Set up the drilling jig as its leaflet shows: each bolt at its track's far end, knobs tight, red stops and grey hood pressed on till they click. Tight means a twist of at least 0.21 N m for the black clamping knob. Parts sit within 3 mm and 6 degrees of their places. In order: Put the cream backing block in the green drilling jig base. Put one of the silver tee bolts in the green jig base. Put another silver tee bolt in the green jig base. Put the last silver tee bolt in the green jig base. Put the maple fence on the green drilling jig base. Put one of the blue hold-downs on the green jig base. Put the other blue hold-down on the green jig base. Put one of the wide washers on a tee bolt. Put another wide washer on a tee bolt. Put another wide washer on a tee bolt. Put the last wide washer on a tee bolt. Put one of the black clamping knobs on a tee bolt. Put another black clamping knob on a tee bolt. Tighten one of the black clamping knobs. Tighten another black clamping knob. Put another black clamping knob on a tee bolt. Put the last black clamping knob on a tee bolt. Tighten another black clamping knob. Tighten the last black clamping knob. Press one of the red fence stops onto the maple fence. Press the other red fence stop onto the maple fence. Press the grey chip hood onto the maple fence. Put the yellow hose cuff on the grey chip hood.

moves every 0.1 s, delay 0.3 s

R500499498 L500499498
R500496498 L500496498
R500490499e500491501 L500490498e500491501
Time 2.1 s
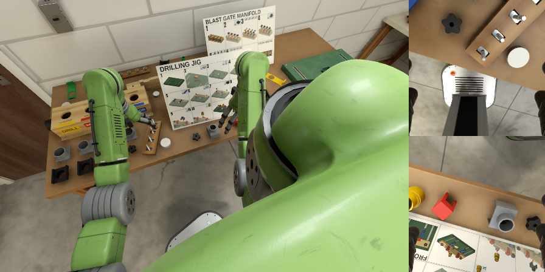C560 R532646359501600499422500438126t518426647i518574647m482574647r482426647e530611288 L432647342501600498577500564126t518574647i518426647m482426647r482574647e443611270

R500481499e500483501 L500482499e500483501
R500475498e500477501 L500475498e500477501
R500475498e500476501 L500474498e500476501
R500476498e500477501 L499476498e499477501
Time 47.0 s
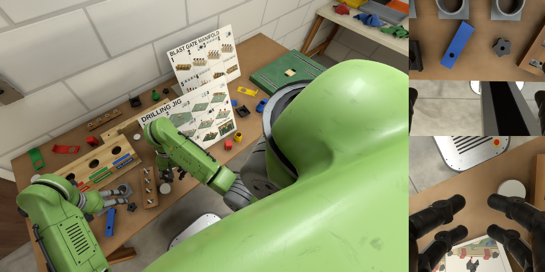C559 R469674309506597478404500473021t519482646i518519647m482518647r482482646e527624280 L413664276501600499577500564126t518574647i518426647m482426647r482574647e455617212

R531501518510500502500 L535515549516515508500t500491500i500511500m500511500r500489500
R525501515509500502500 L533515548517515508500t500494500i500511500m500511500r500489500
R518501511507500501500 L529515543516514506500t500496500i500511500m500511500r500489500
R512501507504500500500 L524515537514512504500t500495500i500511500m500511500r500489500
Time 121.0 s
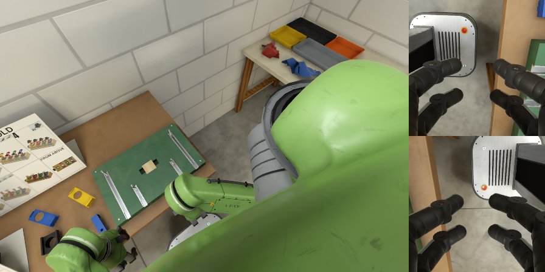C559 R488668279501600501562500422024t519480647i518520647m482520647r482480647e561625278 L433669248502600501436500577030t518523647i518477647m482477647r482523646e471619182

B507533500
B508537500
B508541500
B508544500
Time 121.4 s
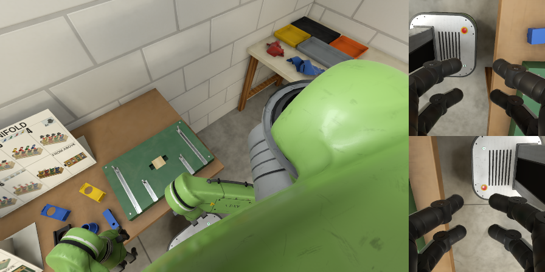C559 R488668279501600501562500422024t519480647i518520647m482520647r482480647e563625278 L433670248502600501436500577030t518523647i518477647m482477647r482523646e473619183

R498500499 L498500499 B509546500
B510549500
B511552500
B511555500
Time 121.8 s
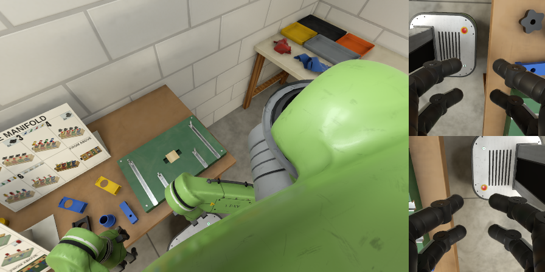C560 R488669279501600501562500422024t519480647i518520647m482520647r482480647e563625279 L433669248502600501436500577030t518523647i518477647m482477647r482523646e474619183

B512558500
B512560499
B512562499
B512563500
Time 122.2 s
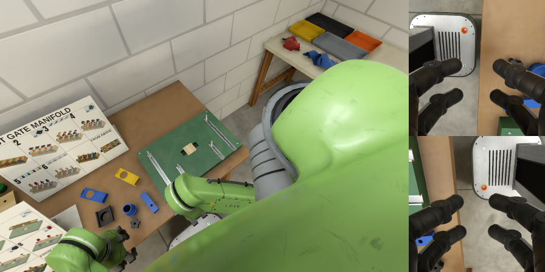C560 R488669279501600501562500422024t519480647i518520647m482520647r482480647e561625277 L433669248502600501436500577030t518523647i518477647m482477647r482523646e471619182

B513565500
B514566500
B514568500
B514569500
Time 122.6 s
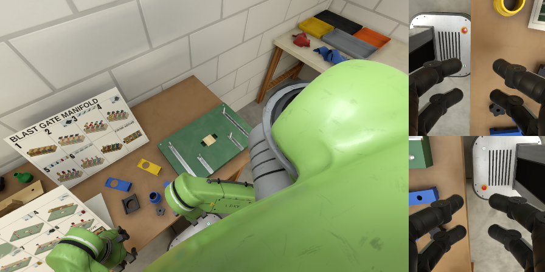C559 R488669279501600501562500422024t519480647i518520647m482520647r482480647e564625279 L433669248502600501436500577030t518523647i518477647m482477647r482523646e475619184

B514570500
B515571500
B514571500
B514571500
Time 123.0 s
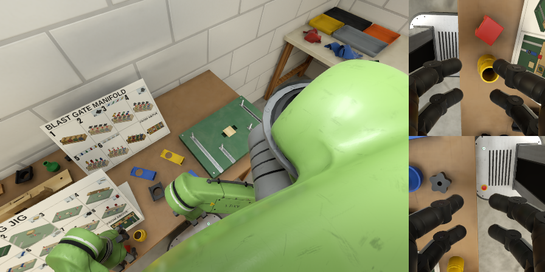C559 R488669279501600501562500422024t519480647i518520647m482520647r482480647e565625279 L433669248502600501436500577030t518523647i518477647m482477647r482523646e475619184

B514571500
B515571500
B514571500
B514570500
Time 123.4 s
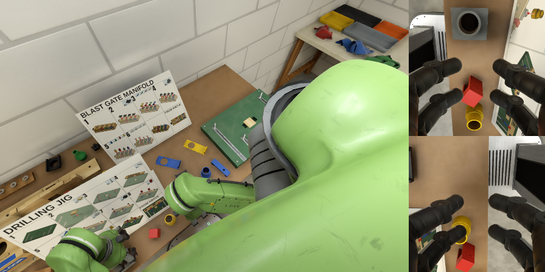C559 R488669279501600501562500422024t519480647i518520647m482520647r482480647e565625280 L433669248502600501436500577030t518523647i518477647m482477647r482523646e476619184

B514569500
B514568499
B513566499
B513565500
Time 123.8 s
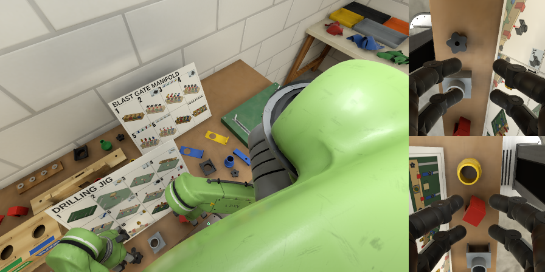C559 R488669279501600501562500422024t519480647i518520647m482520647r482480647e562625278 L433670248502600501436500577030t518523647i518477647m482477647r482523646e472619182

B513563500
B513561500
B512559500
B511557500
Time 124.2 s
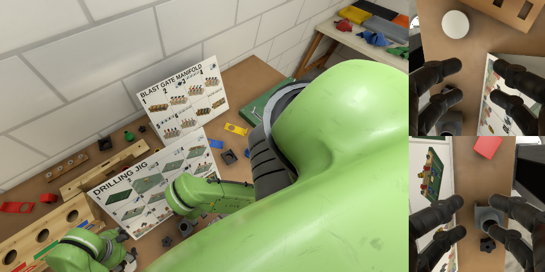C559 R488669279501600501562500422024t519480647i518520647m482520647r482480647e565625280 L433670248502600501436500577030t518523647i518477647m482477647r482523646e475619184

B511555500
B511552500
B510549500
B509546500
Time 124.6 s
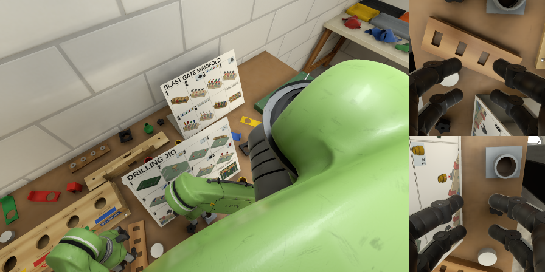C559 R489669279501600501562500422024t519480647i518520647m482520647r482480647e562625278 L433670248502600501436500577030t518523647i518477647m482477647r482523646e472619182

B509543500
B508540500
B507537500
B506534500
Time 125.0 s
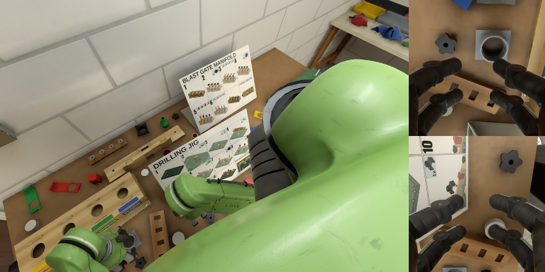C559 R489669279501600501562500422024t519480647i518520647m482520647r482480647e562625278 L433670248502600501436500577030t518523647i518477647m482477647r482523646e473619183

B506530500
B505526500
B505522500
B504518500
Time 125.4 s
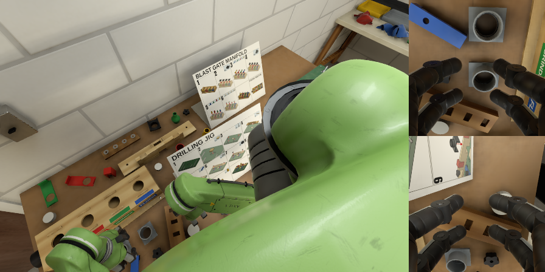C559 R489669279501600501562500422024t519480647i518520647m482520647r482480647e562625278 L433670248502600501436500577030t518523647i518477647m482477647r482523646e473619183

B503514500
B502511500
B501507500
hold
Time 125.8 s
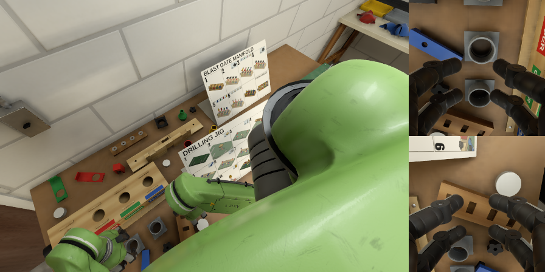C559 R489669279501600501562500422024t519480647i518520647m482520647r482480647e562625278 L433670248502600501436500577030t518523647i518477647m482477647r482523646e473619182

hold
hold
hold
hold
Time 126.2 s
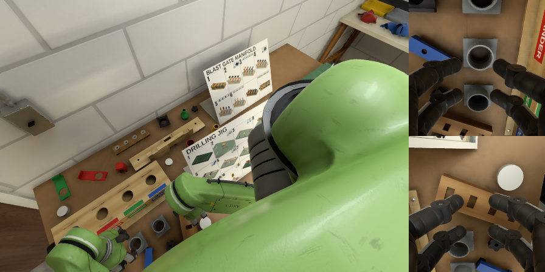C559 R489669279501600501562500422024t519480647i518520647m482520647r482480647e562625278 L433670248502600501436500577030t518523647i518477647m482477647r482523646e473619183

hold
hold
R506500488 L503501513
R514501477 L506502529
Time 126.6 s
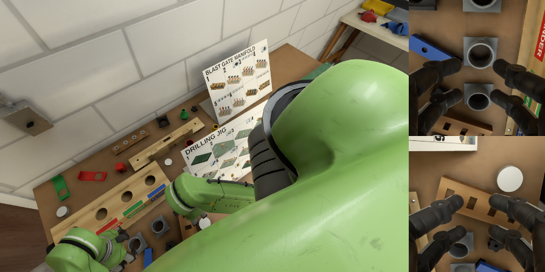C559 R488669279501600501562500422024t519480647i518520647m482520647r482480647e561625278 L433669248502600501436500577030t518523647i518477647m482477647r482523646e472619182

R518501472 L509503543
R518501473 L511504552
R514501479 L512504558
R509502485 L512504560
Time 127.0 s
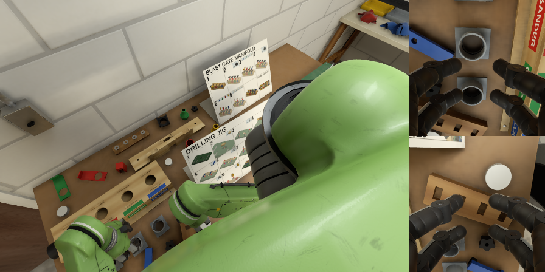C559 R493669272500600502562501422024t519480647i518520647m482520647r482480647e565625286 L435670259501600501436500577030t518523647i518477647m482477647r482523646e463623189

R504501492 L512504560
R502500496 L513504559
L513504559
L513503559
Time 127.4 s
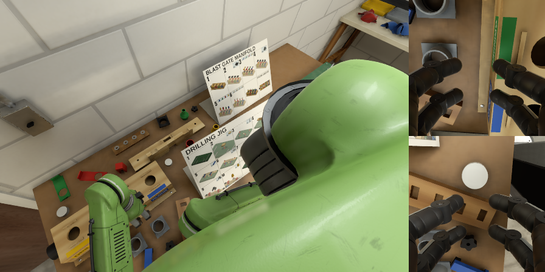C560 R497669265500600501562501422024t519480647i518520647m482520647r482480647e564626292 L440672280501600500436501577030t518523647i518477647m482477647r482523646e455627203

R500500500 L513503559
L514504558
L513504558
L513504559
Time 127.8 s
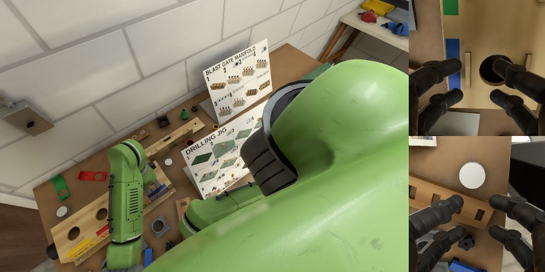C559 R498669264501600501562500422024t519480647i518520647m482520647r482480647e564626293 L445674306501600500436501577030t518523647i518477647m482477647r482523646e451629228

L512503559
L510502558
L509503552
L509504544
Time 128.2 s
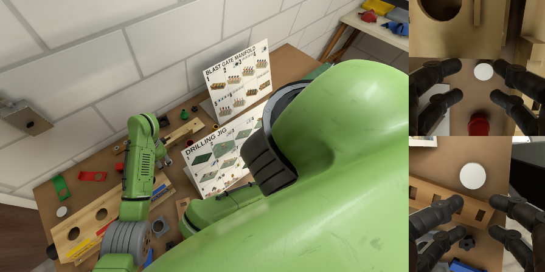C560 R498669264501600501562500422024t519480647i518520647m482520647r482480647e564626293 L451676330502600499436502577030t518523647i518477647m482477647r482523646e452626252

L506505530
L503504518
L500504507
L499502502
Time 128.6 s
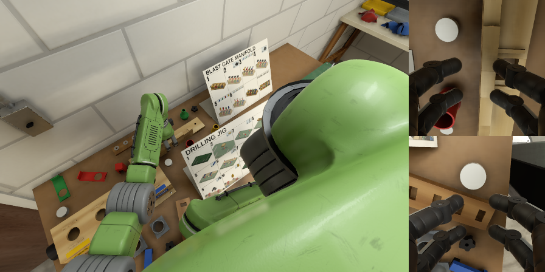C560 R498669264501600501562500422024t519480647i518520647m482520647r482480647e564626292 L455678351502600499436502577030t518523647i518477647m482477647r482523646e454616272

hold
hold
hold
hold
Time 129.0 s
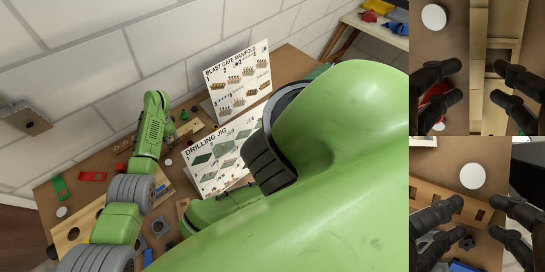C560 R498669264501600501562500422024t519480647i518520647m482520647r482480647e564626292 L456679355502600501436501577030t518523647i518477647m482477647r482523646e454613277

hold
hold
R500499497 L499498497
hold
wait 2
